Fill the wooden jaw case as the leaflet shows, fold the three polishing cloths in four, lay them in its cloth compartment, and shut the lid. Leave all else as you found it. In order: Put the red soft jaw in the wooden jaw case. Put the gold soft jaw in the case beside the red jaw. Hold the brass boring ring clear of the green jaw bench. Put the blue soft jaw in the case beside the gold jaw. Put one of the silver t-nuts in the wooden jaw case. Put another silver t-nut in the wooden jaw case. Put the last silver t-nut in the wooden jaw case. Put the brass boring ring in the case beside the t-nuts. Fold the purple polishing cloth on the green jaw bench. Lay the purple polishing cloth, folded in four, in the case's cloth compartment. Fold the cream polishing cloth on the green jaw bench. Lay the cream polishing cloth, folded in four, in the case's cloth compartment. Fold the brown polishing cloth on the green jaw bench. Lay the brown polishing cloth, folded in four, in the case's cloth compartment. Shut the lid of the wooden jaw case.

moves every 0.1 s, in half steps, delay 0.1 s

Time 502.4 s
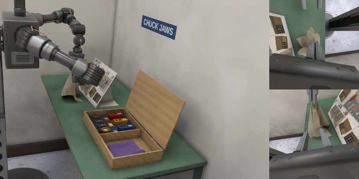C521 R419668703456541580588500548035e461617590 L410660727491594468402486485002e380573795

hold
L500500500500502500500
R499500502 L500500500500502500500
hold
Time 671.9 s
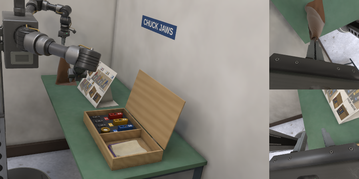C521 R423658670475571566593499536045e458591566 L365641828491600502471500404002e314559816

hold
hold
hold
hold
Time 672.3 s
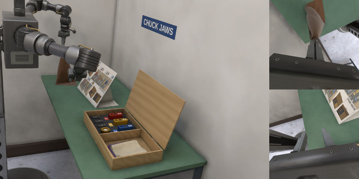C521 R423658670475571566593499536045e458591566 L365641828491600502471500404002e314559816

hold
hold
hold
hold
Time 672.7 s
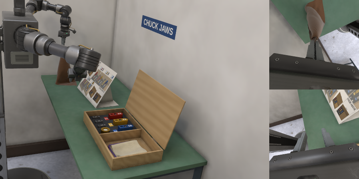C521 R423658670475571566593499536045e458591566 L365641828491600502471500404002e314559816

hold
hold
hold
L501496496501502498500
L501492488502502497500
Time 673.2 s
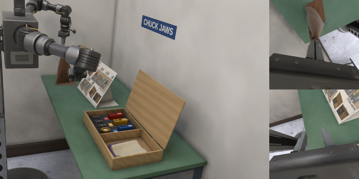C521 R423658670475571566593499536045e458591566 L365641828491600502471500404002e314559816

L502486477506506495500
L504482468509508492500e478492496
L504476458513510490500e472488494
L506472452514510488500e472486494
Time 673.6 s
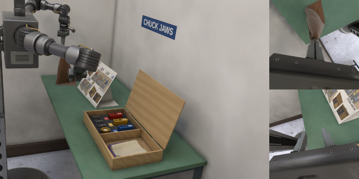C521 R423658670475571566593500536045e458591566 L366638822496600508467507406002e310558816

L508470446514512488500e478484493
L509472444511512488500
L513474442510514493500
L518476439508514496500
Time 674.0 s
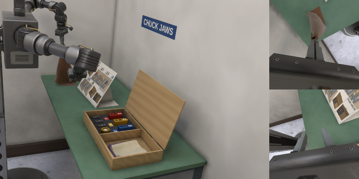C521 R423658670475571566593499536045e458591566 L367634814504599516461516409002e307555815

L525480434506516499500
L527484430503518502500
L528484429502518504500e558448479
L528484429501518506500e564444475
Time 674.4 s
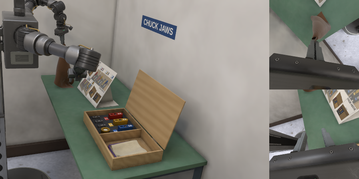C521 R423658670475571566593499536045e458591566 L371630801506598520452520415002e313549813

L529484427501518506500e566444472
L529486427501518506500e571450468
L528486429501518506500e568454466
L530484430501518506500e569456461
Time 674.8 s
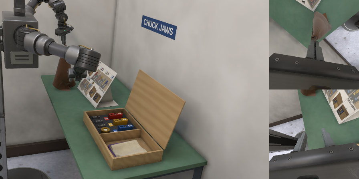C521 R423658670475571566593499536045e458591566 L377627788504598521442519421002e326539807

L529486432502518504500e568458459
L526488435504516505500e570460453
L527490438504514508500
L524492441506512509500
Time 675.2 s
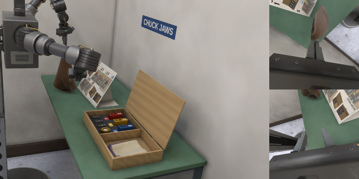C521 R423658670475571566593499536045e458591566 L382625776503597522433519428002e339530800

L524494441506512509500
L525494444506512509500
L525494444506510509500
L523494445506510509500
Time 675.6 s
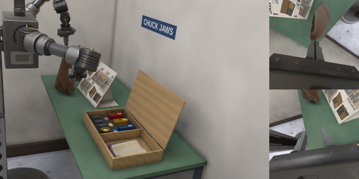C521 R423658670475571566593499536045e458591566 L387623765499597526427517434002e353525789

L523494445507510508500e559478431
L523494445506512509500e554478431
L523492445506512509500
L525492444506512509500
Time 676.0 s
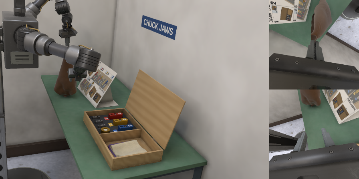C521 R423658670475571566593499536045e458591566 L391622755495595530421515440002e364521777

L523494445507510508500
L525494446507510508500
L523494445506512509500
L525494446506512509500
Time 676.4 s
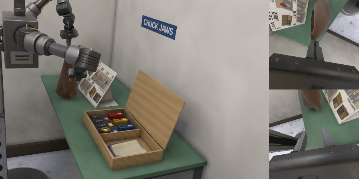C521 R423658670475571566593499536045e458591566 L396621745492593535417513446002e373519764

L521494451506510509500
L518494459505508506500
L514496468504506505500
L508498479503504502500
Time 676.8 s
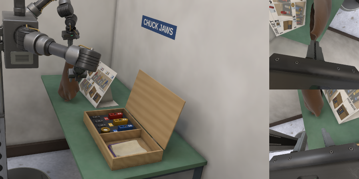C521 R423658670475571566593499536045e458591566 L400620735490592539413510452002e380519753

hold
hold
hold
hold
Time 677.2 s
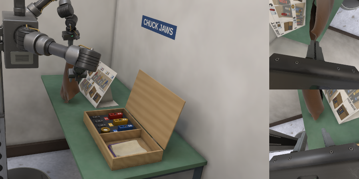C521 R423658670475571566593499536045e458591566 L401620734490591540412510453002e381519749

hold
hold
hold
hold
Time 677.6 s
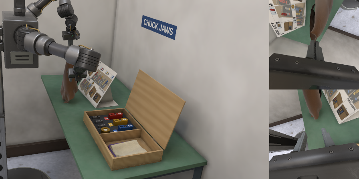C521 R423658670475571566593499536045e458591566 L401620734490591540412510453002e381519749

hold
hold
hold
hold
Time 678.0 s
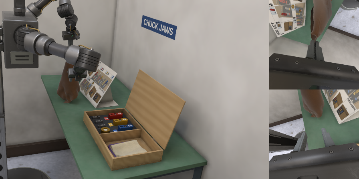C521 R423658670475571566593499536045e458591566 L401620734490591540412510453002e381519749

hold
hold
hold
hold
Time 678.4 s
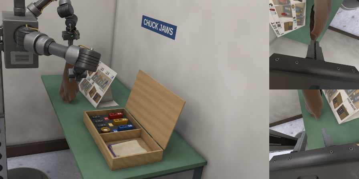C521 R423658670475571566593499536045e458591566 L401620734490591540412510453002e381519749

hold
hold
hold
hold
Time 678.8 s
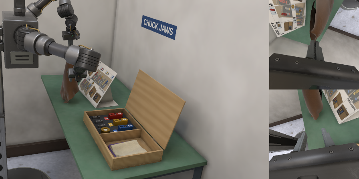C521 R423658670475571566593499536045e458591566 L401620734490591540412510453002e381519749

hold
hold
hold
hold
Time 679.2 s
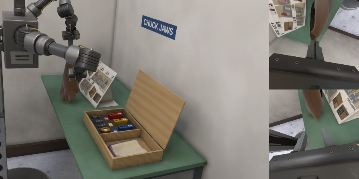C521 R423658670475571566593499536045e458591566 L401620734490591540412510453002e381519749

hold
hold
hold
hold
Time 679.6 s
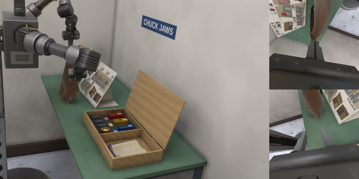C521 R423658670475571566593499536045e458591566 L401620734490591540412510453002e381519749

hold
hold
hold
hold
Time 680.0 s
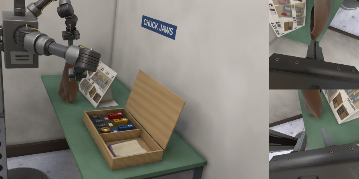C521 R423658670475571566593499536045e458591566 L401620734490591540412510453002e381519749

hold
hold
hold
hold
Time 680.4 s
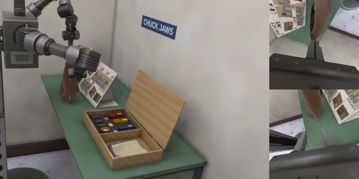C521 R423658670475571566593499536045e458591566 L401620734490591540412510453002e381519749

hold
hold
hold
hold
